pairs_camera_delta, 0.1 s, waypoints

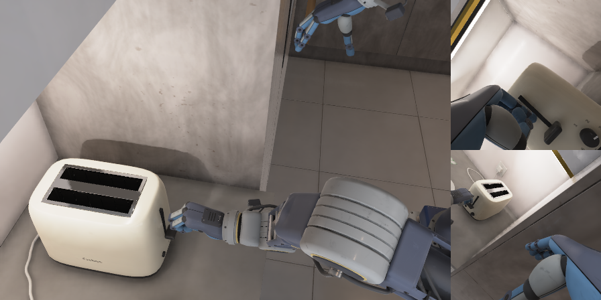R 195 -201 835, -1 70 71, -98 -14 13, 81, tips 13 -10 103, 18 89 104, 3 89 105, -11 90 102. L -103 154 877, -72 38 58, 67 60 43, 0, tips 17 -37 67, 14 -41 105, 5 -37 63, -8 -33 55. Camera 1765, 1 -70 -71

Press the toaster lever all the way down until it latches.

R: position x=+0 y=+0 z=+0 rotation rx=+0.0 ry=-0.1 rz=+0.0 | L: position x=+12 y=-13 z=-19 rotation rx=-0.1 ry=+0.0 rz=+0.0 thumb thumb_x=+0 thumb_y=+0 thumb_z=+0 index index_x=-1 index_y=+0 index_z=+0 middle middle_x=+0 middle_y=+1 middle_z=+0 ring ring_x=+0 ring_y=+0 ring_z=+1
